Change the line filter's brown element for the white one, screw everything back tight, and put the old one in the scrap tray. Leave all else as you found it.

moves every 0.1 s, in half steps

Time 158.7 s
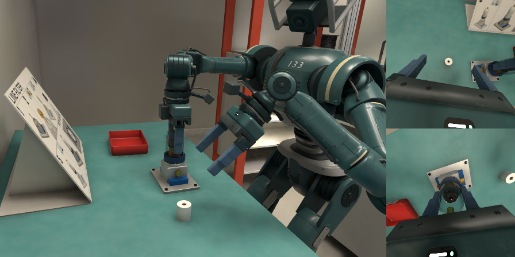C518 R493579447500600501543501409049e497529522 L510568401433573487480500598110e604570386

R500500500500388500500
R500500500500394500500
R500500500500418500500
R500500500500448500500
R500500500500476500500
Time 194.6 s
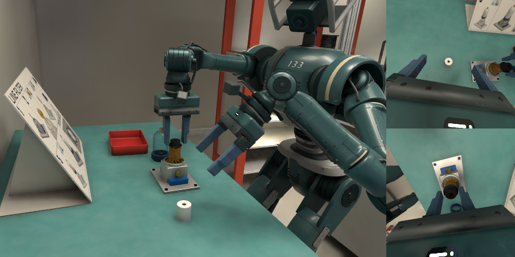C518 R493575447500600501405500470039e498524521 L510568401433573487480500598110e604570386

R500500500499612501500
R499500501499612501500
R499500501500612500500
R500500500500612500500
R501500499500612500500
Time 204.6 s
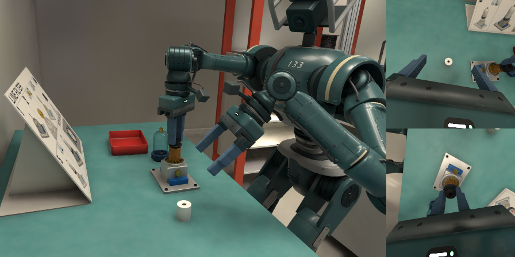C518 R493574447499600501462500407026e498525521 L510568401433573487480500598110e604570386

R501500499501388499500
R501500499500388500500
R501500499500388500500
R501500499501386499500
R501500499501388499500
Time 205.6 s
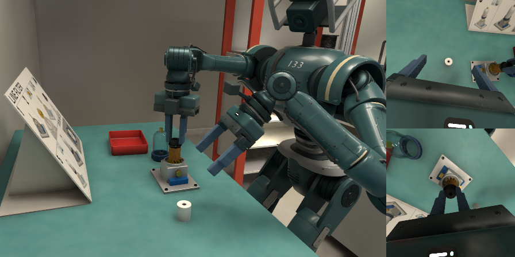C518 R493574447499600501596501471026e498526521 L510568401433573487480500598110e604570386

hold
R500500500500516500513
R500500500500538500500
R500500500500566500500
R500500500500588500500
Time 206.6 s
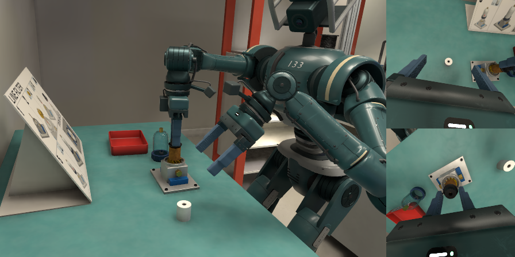C518 R493574447500600501506501400039e498525521 L510568401433573487480500598110e604570386

R500500500500602500500
R500500500499604501500
R500500500499604501500
R500500500500604500500
R500500500500604500500
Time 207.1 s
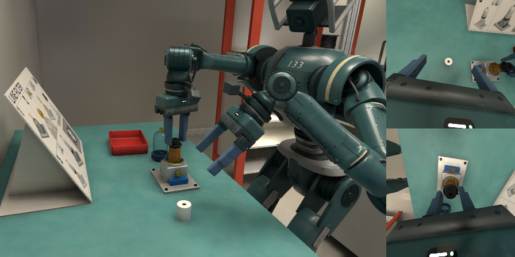C518 R493574447499600501422500437039e498525522 L510568401433573487480500598110e604570386

R500500500500604500500
R500500500500604500500
R500500500500604500500
R500498500500602500500
R500498500500602500500
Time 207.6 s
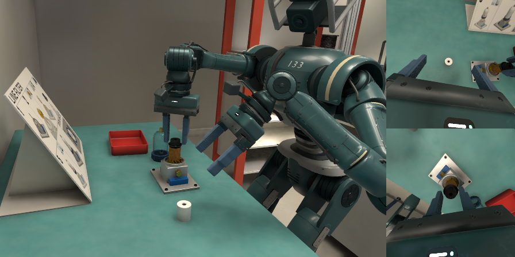C518 R493574447500600501404499528039e498524521 L510568401433573487480500598110e604570386

R500500500500604500500
R500502500501604501500
R500500500501598501500
R500500500500576500500
R500500500500548500461
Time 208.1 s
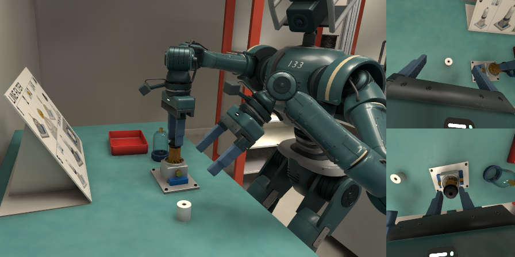C518 R493574447499600501460499592039e498523521 L510568401433573487480500598110e604570386

R500500500500508500500
R501500499500470500500
R500500500500432500500
R500500500500404500500
R501500501500390500500
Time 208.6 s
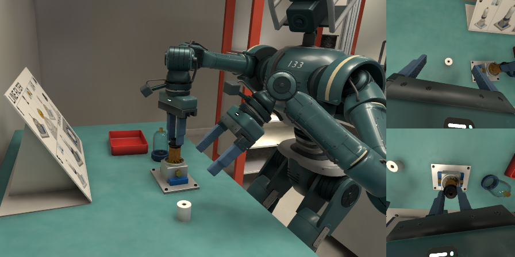C518 R493574447499600501430498571027e498523521 L510568401433573487480500598110e604570386

R500498500499388499500
R500498500501388499500
R500498500500388500500
R500498500500386500500
R500498500500386500500
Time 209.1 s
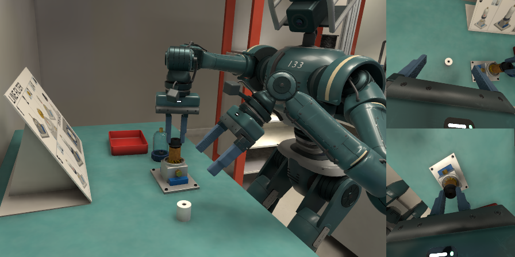C518 R493574447499600501403499475026e498524521 L510568401433573487480500598110e604570386

R500498500501388499500
R500496500501388499500
R500496500501388499500
R500496500500388500500
R500496500500388500500
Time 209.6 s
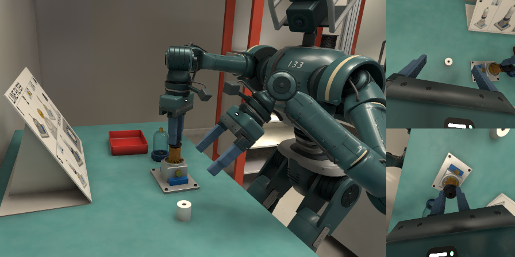C518 R493574447499600501472500404026e498525522 L510568401433573487480500598110e604570386

R500496500501388499500
R500494500501386499500
R500494500500386500500
R500494500500388500500
R500498500501392499500
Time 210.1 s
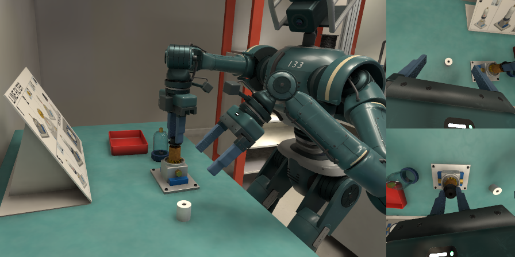C518 R493573447499600500569501427026e498525522 L510567401433573487480500598110e604570386

R500502500501408499500
R501502499500432500500
R501500501500462500500
hold
R500500500
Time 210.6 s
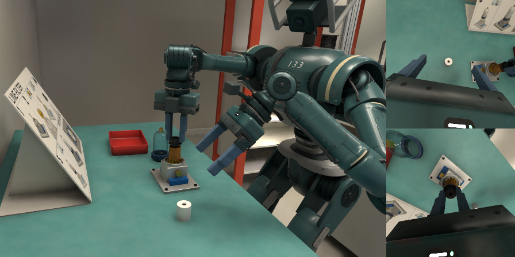C518 R493573447500600501596500472026e498526521 L510568401433573487480500598110e604570386

hold
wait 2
R500496500
R500488500
R500476500500506500500
R500464500500510500500
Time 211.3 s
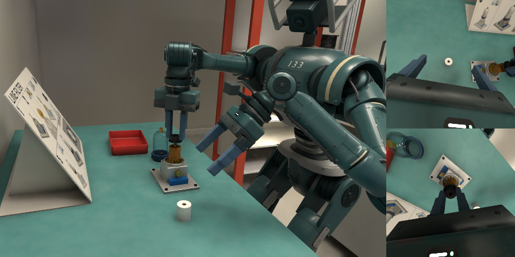C518 R493571447500600501595500470026e498524521 L510568401433573487480500598110e604570386

R498458507499516501500
R493458517497522506500
R484454536492524512500
R476446557489524518500
R469438574485524522500
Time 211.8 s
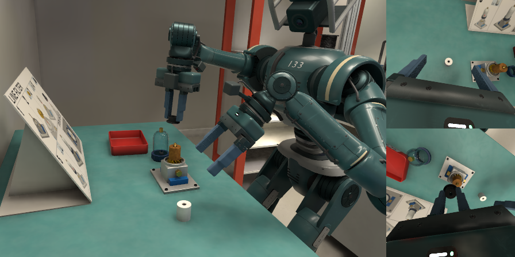C518 R490558454491600496588506452026e495517530 L510568401433573487481500598110e604570386

R466432579482522522500 L498500507500500500460
R466430582480522523500 L495500524500502500500
R466430582480522523500 L489500548499504499500
R466432582479522522500 L483500577500508497500
R468432580478522520500 L478500598500510497500
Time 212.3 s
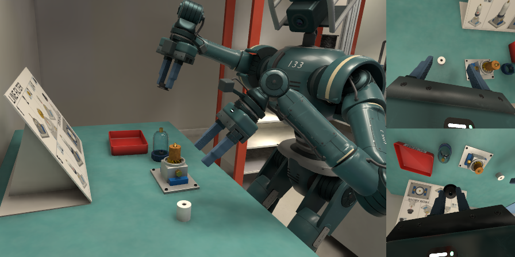C518 R481540475468593481574512433026e491510558 L508568411434574489484500599078e597572388

R466430582478522520500 L476500608500512497500
R466428582478520520500 L476500611501512499500e421502531
R468430580478516520500 L478502609501512499500e425488527
R469432576479512522500 L478502604500512497500e430474521
R474444564485508519500 L483502580e444476518
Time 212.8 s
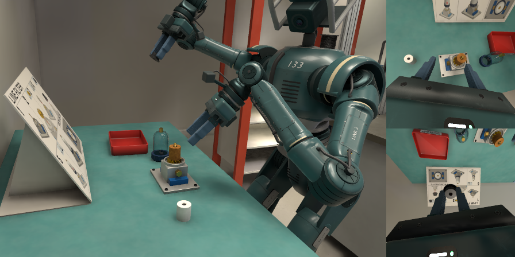C518 R472521497448580469560508420026e496509582 L501568439435576496494500600070e576570395

R482458549491502514500 L489500553500506500500e464480511
R489476526497500508500 L494500527e484482501
R495490510498500504500 L498500510e496484493
hold
hold
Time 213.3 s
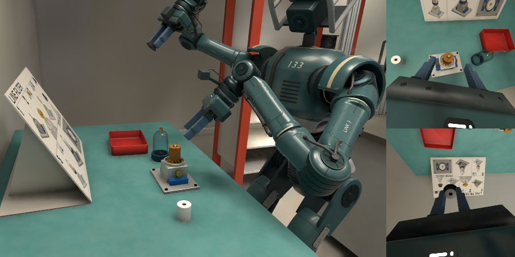C518 R469515504442574466558509419026e498509589 L499568447435576497496500600070e571566396

L500500500
hold
hold
L499504499
L494510497500500497480
L486522494
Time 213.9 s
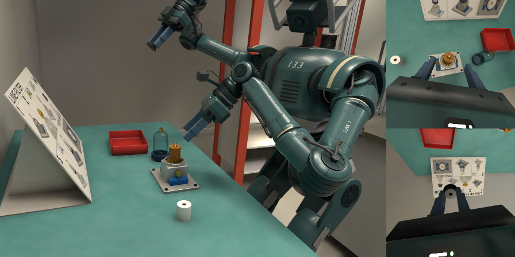C518 R469515504442574466558509419026e498509589 L498570446435576498497500600066e571566396

L479532492
L475542493
L473544497500500500500
L473544500
L476538500
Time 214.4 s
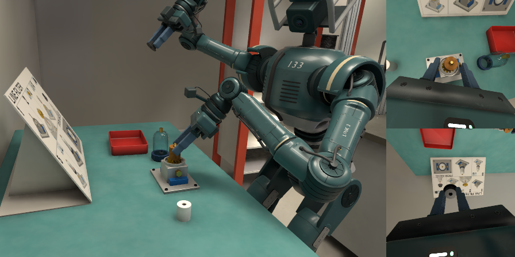C518 R469515504442574466558509419026e498509589 L492581445436577498497500600050e573570397

L484526501
L491514502
hold
L499500499
L500500500500500500460
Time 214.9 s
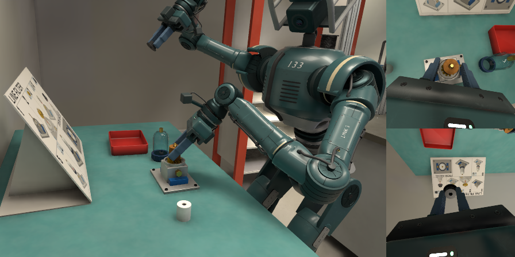C518 R469515504442574466558509419026e498509589 L490584445436577498497500600050e573572398

L500500500500500500460
L500500500500500500460
L500500500500500500463
hold
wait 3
L500494500
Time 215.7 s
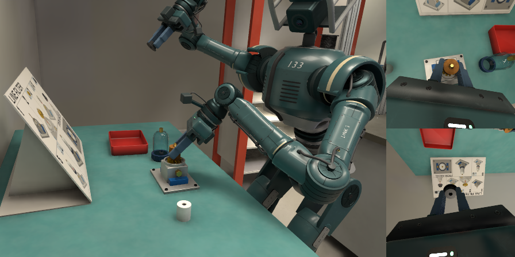C518 R469515504442574466558509419026e498509589 L490584445436577498497500600031e573572398

L500488500
L500472500
L500458500
L500448500
L500444500
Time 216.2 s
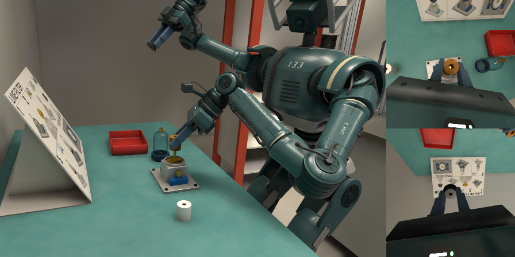C518 R469515504442574466558509419026e498509589 L490575445436577498497500600031e570568398

L497450503500502500500
L492460510500504500500
L476476533500510500500
L459488556500516500500
L447498578500522500500
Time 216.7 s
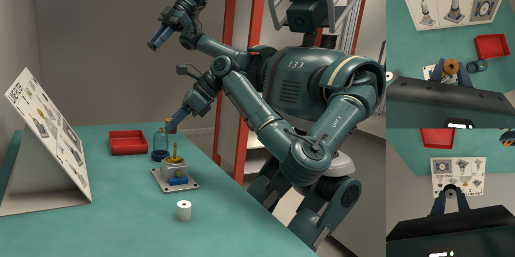C518 R469515504442574466558509419026e498509589 L485566452436577502504500600031e561563402

L439500590500526500500
L434498594500526500500
L434500594499528501500
L434510594500528503500
L434524594501528501500
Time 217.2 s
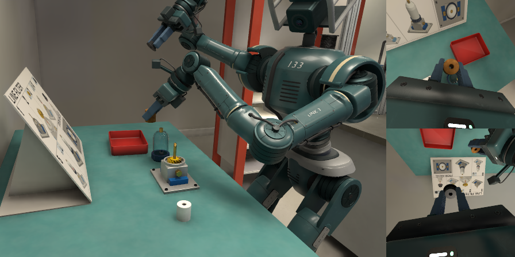C518 R469515504442574466558509419026e498509589 L469567474438577516526501597031e547559418

L434544594500528500500
L434558594501528501500
L437566592501526501500
L443564584501524501500
L457546560500518503500
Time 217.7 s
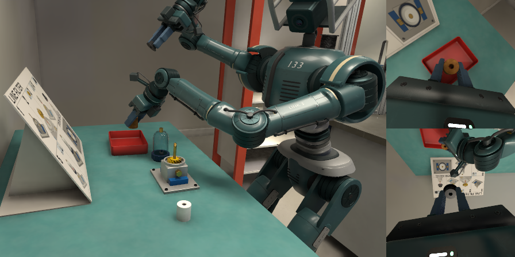C518 R469515504442574466558509419026e498509589 L450582500445577532550500586031e539558440

L474526537500510503500
L488510516
L496504504500502500500
hold
hold
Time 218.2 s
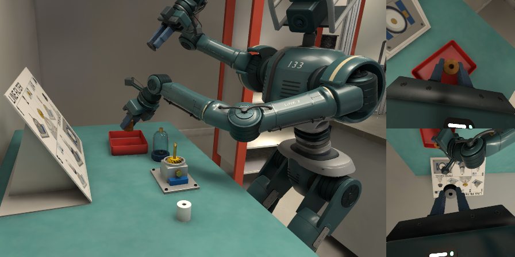C518 R469515504442574466558509419026e498509589 L446586505446577535555500584031e537557446

hold
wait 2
L501504499
L503512497
L503528494
L503542494
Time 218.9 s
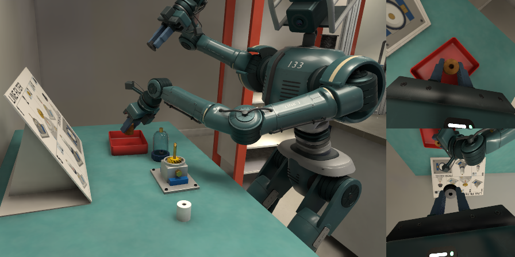C518 R469515504442574466558509419026e498509589 L447590504446577535555500584031e538558445

L501548499e511528503
L500546500e510526508
L500536500
L500524500
L500516500
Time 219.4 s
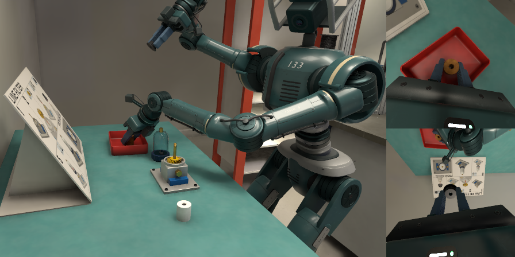C518 R469515504442574466558509419026e498509589 L447599504446577535555500584031e540564446

L500510500
hold
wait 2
L500504500500500500521
hold
hold
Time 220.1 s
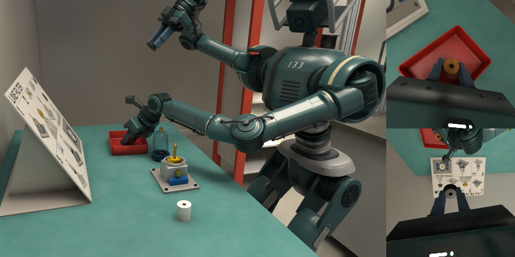C518 R469515504442574466558509419026e498509589 L447600504446576535555500584037e540565446

hold
hold
hold
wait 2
L500492500
L501478499
